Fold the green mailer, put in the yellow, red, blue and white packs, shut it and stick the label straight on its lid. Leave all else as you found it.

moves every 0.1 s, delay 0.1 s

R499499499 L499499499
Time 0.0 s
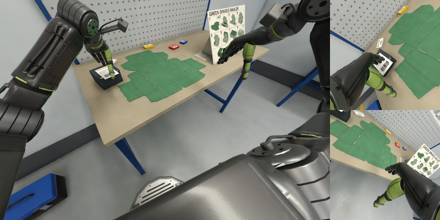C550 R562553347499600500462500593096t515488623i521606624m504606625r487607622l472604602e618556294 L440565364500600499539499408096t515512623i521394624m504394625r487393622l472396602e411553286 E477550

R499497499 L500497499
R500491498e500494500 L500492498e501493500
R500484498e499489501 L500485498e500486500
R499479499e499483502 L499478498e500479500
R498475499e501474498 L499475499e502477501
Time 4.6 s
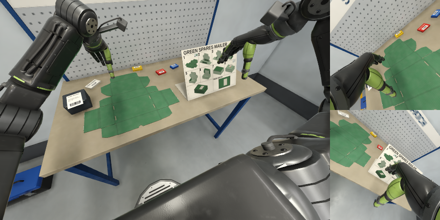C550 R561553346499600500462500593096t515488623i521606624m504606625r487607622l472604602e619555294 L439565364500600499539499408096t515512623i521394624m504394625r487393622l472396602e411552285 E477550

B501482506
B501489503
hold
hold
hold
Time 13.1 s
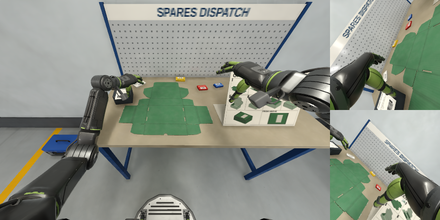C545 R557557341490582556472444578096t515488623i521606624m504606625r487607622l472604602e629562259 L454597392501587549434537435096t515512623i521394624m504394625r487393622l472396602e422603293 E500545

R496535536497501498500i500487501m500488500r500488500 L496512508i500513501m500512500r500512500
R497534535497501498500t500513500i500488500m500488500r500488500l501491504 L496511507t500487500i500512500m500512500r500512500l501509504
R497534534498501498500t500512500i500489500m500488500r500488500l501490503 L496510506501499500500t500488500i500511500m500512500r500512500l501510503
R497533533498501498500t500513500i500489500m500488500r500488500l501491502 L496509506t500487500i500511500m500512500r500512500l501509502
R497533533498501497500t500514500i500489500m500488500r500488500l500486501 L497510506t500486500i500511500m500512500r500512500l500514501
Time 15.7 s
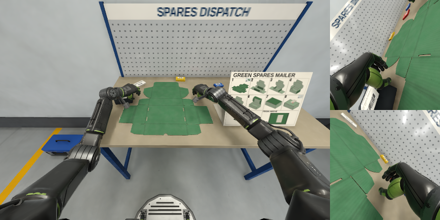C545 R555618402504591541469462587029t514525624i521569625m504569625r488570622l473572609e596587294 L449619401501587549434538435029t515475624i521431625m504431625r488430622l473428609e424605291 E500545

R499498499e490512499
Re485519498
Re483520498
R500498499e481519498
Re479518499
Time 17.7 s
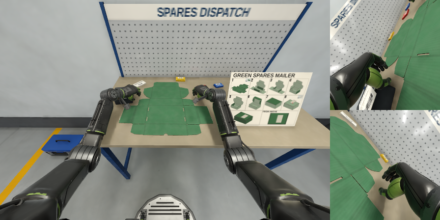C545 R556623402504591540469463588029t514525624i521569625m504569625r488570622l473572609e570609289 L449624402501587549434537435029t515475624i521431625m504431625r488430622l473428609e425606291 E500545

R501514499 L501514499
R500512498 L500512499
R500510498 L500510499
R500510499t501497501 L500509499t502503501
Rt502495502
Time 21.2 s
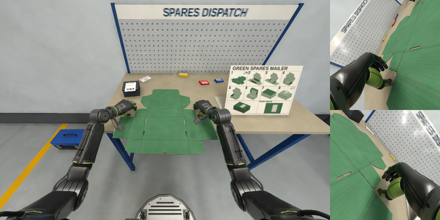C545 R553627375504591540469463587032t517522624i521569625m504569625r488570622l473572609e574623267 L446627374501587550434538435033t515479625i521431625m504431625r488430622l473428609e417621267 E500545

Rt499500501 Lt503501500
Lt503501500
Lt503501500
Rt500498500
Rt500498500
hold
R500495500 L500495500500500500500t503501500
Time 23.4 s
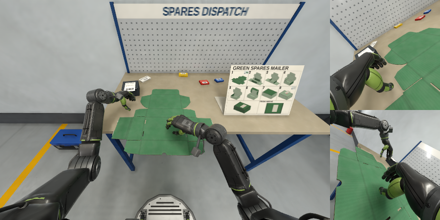C545 R507620332461587530428451550025t515527624i521567626m504567625r488567622l473570609e576628252 L446618382532594512481519404062t515492624i521415625m504415625r487414622l472412609e425611286 E500545

R478513479500489504500e497502491 L498498506490490489500
R489508489 L499498506489490489500
R498502496 L500498506489491489500e500489510
L499498506489491490500e495488509
L498498505489491490500e497489509
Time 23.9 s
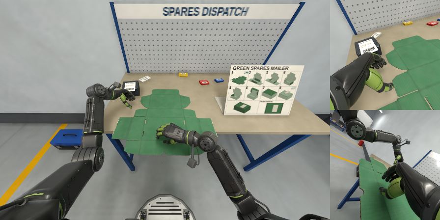C545 R496624323452585523424447538025t515527624i521567626m504567625r488567622l473570609e575629248 L446618385550586501501500400062t515492624i521415625m504415625r487414622l472412609e427606292 E500545

L499498505489491489500
L499498506490490489500
L499498506490490489500
L500499505489491489500
L499498505489491489500
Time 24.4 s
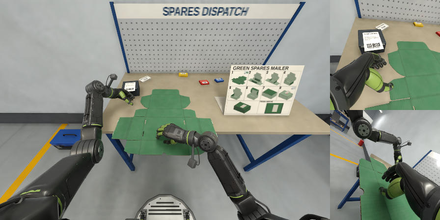C545 R497624323452585523424447538025t515527624i521567626m504567625r488567622l473570609e575629248 L446617388568573494517477404062t515492624i521415625m504415625r487414622l472412609e428601296 E500545

L499498505489491490500
L499498505489491490500
L499499504489490489500
L499499504489490489500
L500498505490491489500
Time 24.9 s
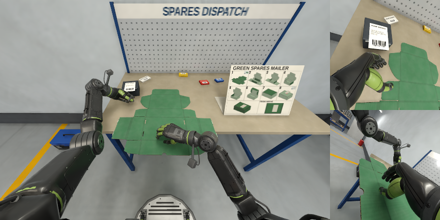C545 R497624323452585523424447538025t515527624i521567626m504567625r488567622l473570609e575629248 L446616391583556494525453415062t515492624i521415625m504415625r487414622l472412609e428595301 E500545

L500498504490491490500
L500499504489490490500
L500499504489491489500
R500500499 L500498504489491489500
R500504499 L499498504489490489500
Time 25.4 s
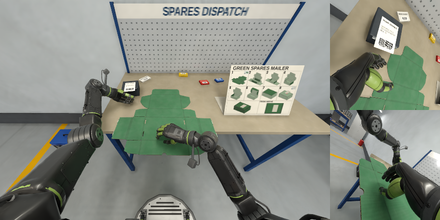C545 R497624323452585523424447538025t515527624i521567626m504567625r488567622l473570609e575629248 L446615395593537499527431432062t515492624i521415625m504415625r487414622l472412609e428589304 E500545

R500509499 L499499504489490489500
R501510499 L500499504489491489500
R501510499 L501498503491492491500
R500510499 L501498500495495495500
R500509499t500499501
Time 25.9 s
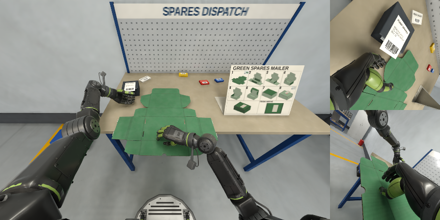C545 R497629323452585523424447538025t515528624i521567626m504567625r488567622l473570609e576629246 L446615398598518511521415452062t515492624i521415625m504415625r487414622l472412609e427582307 E500545

R501505499
hold
Rt501498501
hold
hold
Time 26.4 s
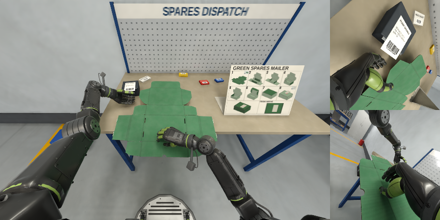C545 R497631323452585523424447538024t515528624i521567626m504567625r488567622l473570609e576629245 L446615398598517512521414454062t515492624i521415625m504415625r487414622l472412609e427582307 E500545

Rt501497500
hold
hold
L501498498
Rt500497500
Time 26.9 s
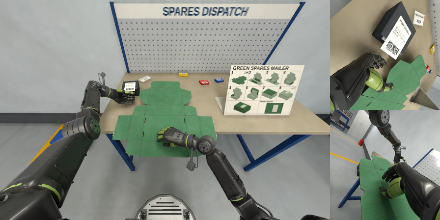C545 R497631323452585523424447538025t515528624i521567626m504567625r488567622l473570609e576629245 L446614398598517512521414454062t515492624i521415625m504415625r487414622l472412609e427582307 E500545

hold
hold
L520501499499500500500
Rt500497501 L539503499498500500500
L548504499497500500500
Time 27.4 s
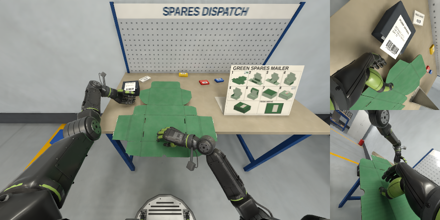C545 R497631323452585523424447538026t515527624i521567626m504567625r488567622l473570609e577629245 L452615398598517512520413455062t515492624i521415625m504415625r487414622l472412609e432586306 E500545

L544503499497499500500t500493500i500506500m500506500r500506500l500506500
L528502499t500487500i500512500m500512500r500512500l500512500
L510502500498500499500i500512500m500512500r500512500
L502501500498500499500t500489500i500512500m500512500r500512500l500510500
L501500500498499500500t500497500i500505500m500505500r500506500l500504500
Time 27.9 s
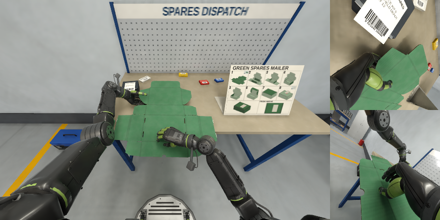C545 R497631323452585523424447538026t516526624i521567626m504567625r488567622l473570609e576629245 L466617398598517512521411459042t515482624i521425625m504425625r487424622l472422609e438588306 E500545

L503501500498499500500t500498500i500505500m500505500r500506500l500504500
L505500500498500500500t500497500i500505500m500506500r500506500l500504500
Rt499499500 L505500500498500500500t500496500i500505500r500506500l500505500
R500497500t499493500i500506500m500506500r500506500l500506500 L504500500t500495500i500505500m500506500r500506500l500505500
R499483503501499497500t499478499i500518500m500518500r500517500l500518500 L502500500499500500500t500495500i500505500m500506500r500506500l500505500
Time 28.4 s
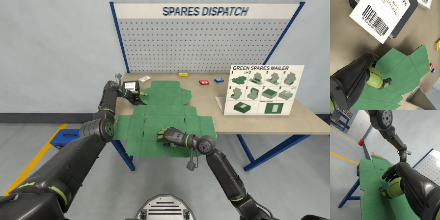C545 R497631323452585523424447538026t515526625i521567626m504567625r488567622l473570609e576629245 L468618399598517512521410463026t515476625i521434626m504435626r487435622l472430610e439585308 E500545

R498469506503498494500t500463498i500529500m500527501r500526500l500527497 Lt500495500i500506500m500506500r500506500l500506500
R497471512505497490500t500470499i500526500m500525501r500522501l499525494 L500499499t500495500i500501500m500506500r500506500l500506500
R496481518507495486500t501484500m500519500r500517499l500514495 L500500498499500500500t500495500i500499500m500506500r500506500l500506500
R495487521508494484500t500498500i500508499r500511499e491487543 Lt500495500m500506500r500506500l500506500
R495487521508495484500l500503498 L500499499t500495500m500501499r500506499l500506500
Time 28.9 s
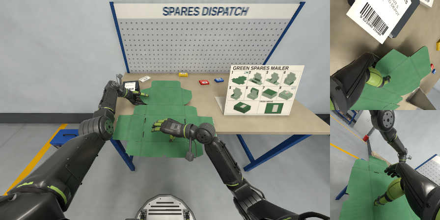C545 R496621329464589527415457530093t515490624i521598626m504597626r487595623l472598606e575626260 L469619399598517511520409464013t515469625i521438626m504443626r487444622l472439610e438583308 E500545

R495490520508495484500 Lt500495500l501506500
R495494520508495484500 Lt500495500l501505500
R495499520508495485500 Lt500495500r500501500
R495503520508495485500 Lt500494500
R496506520508495484500 Lt500491497i500506498m500502499r500499500l500498500
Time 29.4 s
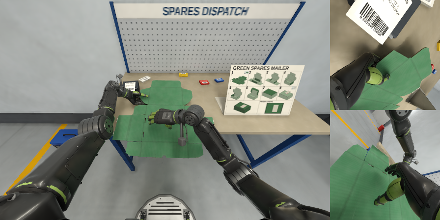C545 R494617341489592538403481517095t515492624i521602625m504601626r487602621l473598606e570617279 L468619400598518511520409464006t516461625i521437626m504444625r487449622l473447610e438583308 E500545

R496507519507495485500e496482523 Lt503475488i499516495m500507497r500500499l500499500
R497510511504497491500 Lt505462476i499523490m501512494r501502499
R500513503 Lt506461474i499522490m501514493r501507497
R501515498 Lt505463476r502508496
R501516498 Lt505464476
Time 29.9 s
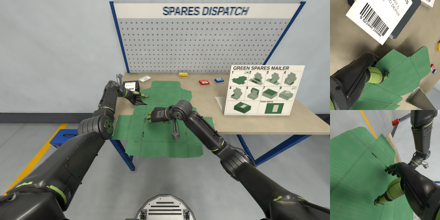C545 R493624349505589546400500509095t515492624i521602625m504601626r487602621l473598606e569612286 L468619399598517511520409464000t516454623i520442625m505445625r487448622l473446610e438583308 E500545

R500516499 Li501523489r501506497
R500515499 L500497498
R501512499 L500490494506501500500
L501483490513502501500
L501481487516503502500
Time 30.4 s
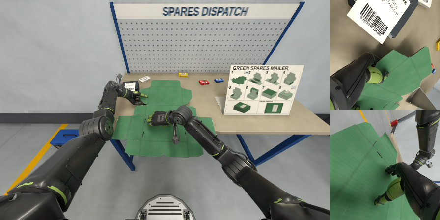C545 R492628349502588547400498509095t514492624i518602625m504601626r487602621l473598606e569614284 L468617399598517512521411460000t516454623i519442624m504445625r487447622l473446610e439586307 E500545

Ri504500501 L501482485516503502500t504465477i501522490m501515492r502509496l500501499
Rt501501501 L500484483516504502500e501526482
Ri504500501 L500484482516504501500e495524482
Rt502501500i505500500 L501485482517504501500i500520490m497516492l501503499e491522481
L501486481517504502500e489520481
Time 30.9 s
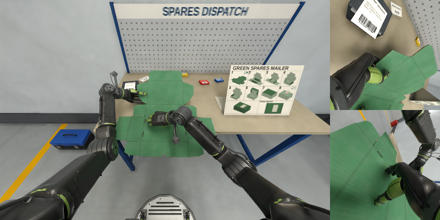C545 R492629349502588547400498509095t514492624i519602625m504601626r487602621l473598606e569614284 L468607392598517513521432430000t517455623i520443624m508444625r488446622l472445609e440606294 E500545

L501487480516504503500e487519481
L501488479516504503500e485517481
Rt501502501i505502500 L501489479516505504500t502465477i497519491m496517491r501510495l502502499e483515481
L501490478516505506500e482512481
Rt501502501 L501493478516505506500i496518491r501511495l503503499e481511480
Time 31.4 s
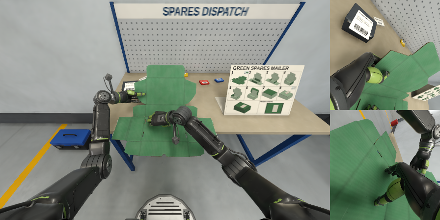C545 R493629350503588547400498509095t515491624i521601626m504601626r487602621l473598606e569614284 L468601382597519513520459411000t519456623i526444624m506445625r488446622l473445609e432615283 E500545

L502493479516505506500t500463476i492515493m500514492r501510495e480509481
Ri504501499 L502496478516505507500e484508481
L502497478516505507500
Ri504501499 L502498477515505507500t501464478i497518492l502501499
Ri503502499 L502499477515506508500
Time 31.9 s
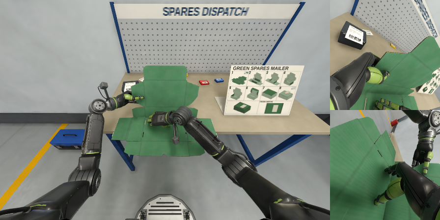C545 R493629350503588547400498509094t516492624i522601626m504601626r487602621l473598606e570614284 L467599372596525512516488402000t518455623i522443624m504445625r487446622l474447609e426620274 E500545

Ri503502498 L503501475515506508500
Rt500501500i503503498 L502504473515506508500t501466479i500520491m501516491l500499500
Ri503505497 L502507473514507509500
Ri503506497 L502509475513506508500t500466479m501516490l498499500
Rt500501500i503507496 L502509484508504506500
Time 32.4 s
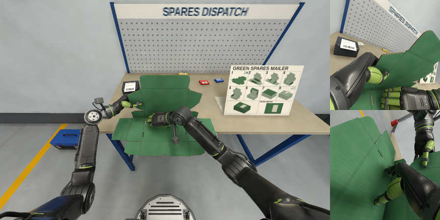C545 R493629350503588547400498509094t515492624i522601626m504601626r487602621l473598605e569614284 L467599358593535512504523403000t517455622i516443624m504444626r487446622l475446608e422625261 E500545

Ri502508496
Ri502507496
Lt499467480i503520491m500517490
R502502499t500506501i500492501m500496499r500495500l500495502 L502505499
R509493492500499499500t500514501i499477503m500489500r500488500l500488504 L501505496
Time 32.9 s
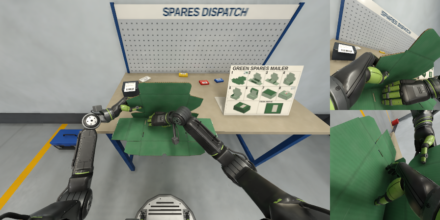C545 R493630350504588547400499510096t515492624i522609621m504601626r487602621l473598605e569614285 L467600356592537512501529404000t518455623i521443624m507444626r487446622l473446608e422625260 E500545

R519483484i499476504m500488500r500488500l500488503 L500503492499500501500t497466479i498517492m497518489r502511494
R533483484500499500500t500510499i499479502m500487500r500488500l499495501 L500502492
R545492489t500509499i500492501m500488500r500488500l499501499 Li496515493
R551498493t500504499i500494500m500494500r500495500l499503498
R551499494t500509500i500492500m500492500r500492500l499499498e538496479 Li496516493m500516491
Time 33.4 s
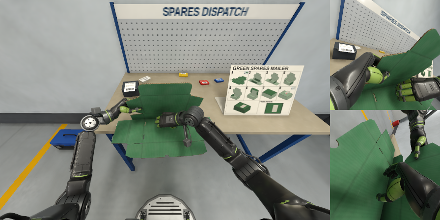C545 R506625344504588547400500508061t515508624i521582625m504585625r488586621l473582611e581613281 L467600353592537512501529404000t519456623i524444624m505445625r487447621l473446608e422626258 E500545

R551498496499500502500t500512500i500488500m500488500r500488500l499496498 Lt496465479i498517492
R550498497497501504500t500512500i500490500m500488500
R552497498496502505500t500509500i500495500m500495500r500495500l500492499
R552497499495502505500t500502500i500498500m500497500r500497500l500495500
R551496499495502506500t500502500l500495500e526487478
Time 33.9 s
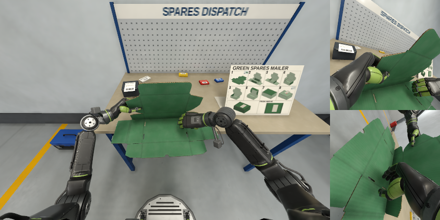C545 R537624342499590543401494510033t515523624i521570625m504571625r488572622l473575609e605606265 L467600353592537512501529404000t518456623i522444624m504445625r487448621l473446608e421626258 E500545

R549496499495502506500t501502500i500498500r500495500l500495500
R543497501494502507500t502517496i499490498m500495498
R534497504493503509500t500502500i500499500m500499500 Lt496466479m501516490
R522498507492504511500t501518495i500491497m500494498
R513499508490504512500t499494502i500503501m500500501
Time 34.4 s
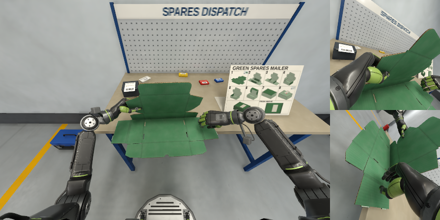C545 R558622342488593534403482515018t516532622i521564624m504567624r488567622l473569609e612602259 L467600353592537512501529404000t518456623i522444624m504445625r487448621l473446608e421626258 E500545

R508498509490504513500t501509498i500495499m500498500
R508498511490504513500t499490503i500505502m500502501
R508498514490505513500
R507499517491504512500
R503504511494502508500 Lm499517489
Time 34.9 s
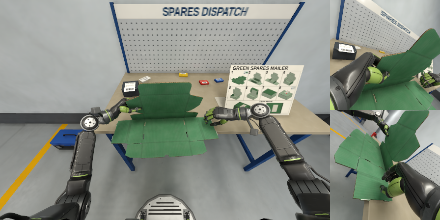C545 R564622349464592517413460529023t515529624i521566625m504567625r488567622l473569609e608603266 L467600353592537512501529404000t518456623i522444624m506445625r487448621l473446608e421626258 E500545

R500511504t500499500
R499515499
R500515499 L500505498499500502500
R500508499 L499509490505502503500
L499513481511505505500
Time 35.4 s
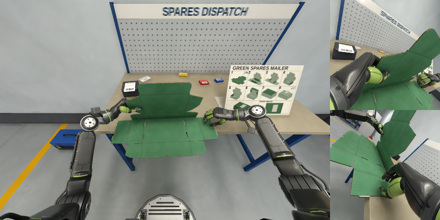C545 R564627351460590515415457531023t515529624i521567625m504567625r488567622l473569609e606605266 L467600353592537512501529404000t518456623i522444624m504446625r487448621l473446608e421626258 E500545

R498505499t500496501 L499517478513506506500
Rt500494501 L499521479514506506500
Rt500493502 L498524481514507506500
Rt500492502 L498527483513507506500
Rt500491502 L498528485513507505500t495464478i498515493
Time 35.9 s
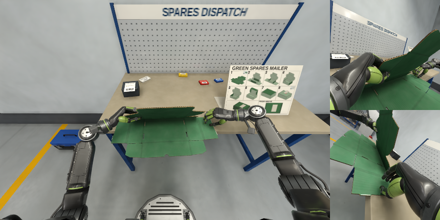C545 R564628351460590515415457531021t515531623i521567625m504567625r488567622l473569609e606605267 L467606342590541513487554417000t518457623i522445624m504445625r487447621l473446608e422628248 E500545

Rt500490502 L498529487513508505500
Rt500490502 L498533488513508506500t505460474i498519491m501514494r501507497
Rt501489502 L499537490511508505500
Rt501488502 L499532494504506504500m500516493r502508497
Rt501487502 L500523498495503503500
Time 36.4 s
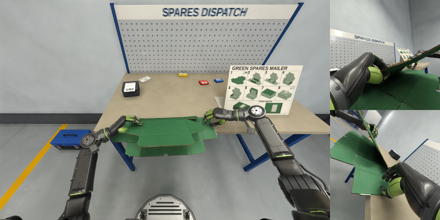C545 R564628351460590515415457531021t515531623i521567625m504567625r488567622l473569609e606605267 L466616335589542516474578443000t518456623i523444624m507440626r487438623l475442609e426630244 E500545

Rt501486502 L500510503486500501500r501510496l498503499
L500498508479497499500
Rt501485503 L499490513476495498500
L499486517477493498500r501508497l498502500
Rt501485502 L499484520479492497500e491496513
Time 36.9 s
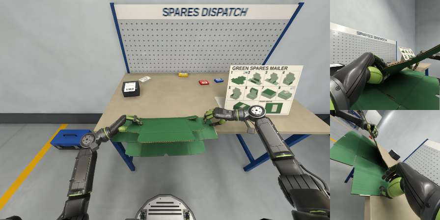C545 R564627351460590515415457531023t515529624i521567625m504567625r488567622l473569609e606605267 L467612337590542513478567429000t518456623i523444624m503441626r487440622l474442609e424630244 E500545

Rt500485502 L498483522480492496500
Rt500484502 L499484524481492496500t504461474m502515493l501502500
Rt500484502 L499485524482492496500
L499487525482492496500m501514493r500504499
Rt499484502 L500488526482492495500
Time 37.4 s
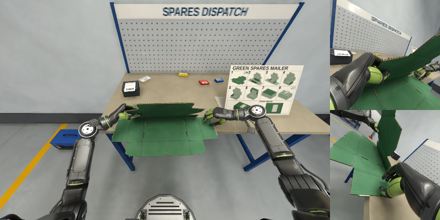C545 R564627351460590515415457531024t516528624i521567625m504567625r488567622l473569609e607605267 L467602349591539511495538407000t518455623i523444624m506443626r488442621l474443609e419626255 E500545

L500490527483492494500
Rt499483501 L501493527483493494500
R500507499t498483501 L501495527483493493500t503463475i497522489r501504499l501501499
L501496526484494493500t502469482i497518492m501511495r501503499
L501497522486495494500t500488494i499507497m500504498r500501500l500501500
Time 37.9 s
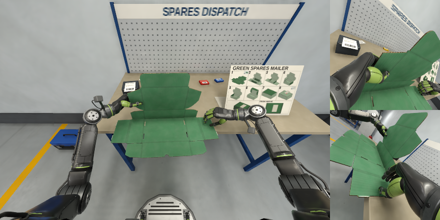C545 R564627351460590515415457531025t516527624i521567625m504567625r488567622l473569609e607605267 L467598362594532512510510401000t518454622i522442625m504443626r487444621l474444609e421623266 E500545

Rt497484501 L501499517488496495500t500502500i502500500m500499500r499498500l499498501
L500500514489496496500t500504500i501498500m500496500r499496500l499496501
L499500513489496496500t500501500i501500500m500499500r500498500l500498500
Rt496484502 L492500512490497496500t500501500i501499500m500497500r500497500l500497500
L482500510492498497500t499510501i501492500m500492500r500492500l500492500
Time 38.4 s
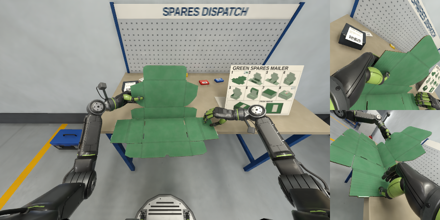C545 R564627351460590515415457531025t516527624i521567625m504567625r488567622l473569609e606605267 L467597372596525513517483403002t518457623i523440625m504441626r487442621l474442609e422618276 E500545

L472500506t498526502i501477500m500485500r500483500l499484501
R500505497t496477501i500506500m500506501r500506500l500506500 L465499500t498529502i499476500m500481500r500478500l498480500
R496495490501501502500t495474500i500508500m500507500r500508500l500508500 L463499497501500501500t498521501i498486500m500484500l499482500
R492482480502502505500t496473499 L465499497502501501500t499510500i498497500
R487481466504503509500t499480498l500503500 L478499497l500494500
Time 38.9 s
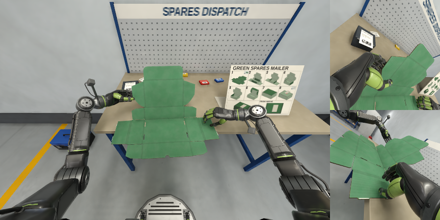C545 R563624348458590516416455532045t512512625i521573625m504573625r488573622l473575609e608606261 L450598374596525513518478404052t516486625i522417625m504420626r487419621l473419610e414614275 E500545

R482486455507503513500t502503500m500501500 L492498497t499502500i499501500
R479491449507504514500t503515500
R478492449507504514500t503517501
R476493451506503515500
R474494454506503515500t501505500
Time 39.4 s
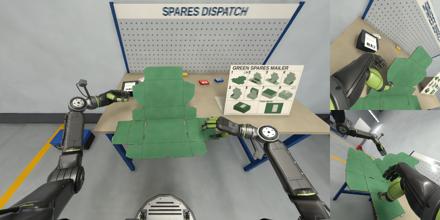C545 R552618325441575529431434531044t515516625i521575625m504574625r487575622l472577609e604615231 L446597374596525512517479404055t515488625i521418625m504418626r487418621l473415610e413614276 E500545

R468497460506504513500
R461500465506504512500
R457502468506503513500
R458504470506503513500
R464513476505502510500
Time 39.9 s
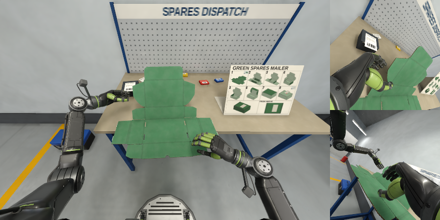C545 R534617307428557540450418527041t515519625i521575625m504574625r488575622l472577609e587621211 L446598374596525512517479404055t515488625i521418625m504418626r487418621l473415610e413614276 E500545

R473525485503501506500
R483534493e481502493
R491535499500500501500e499501502
R498523501e506500504
R501508500
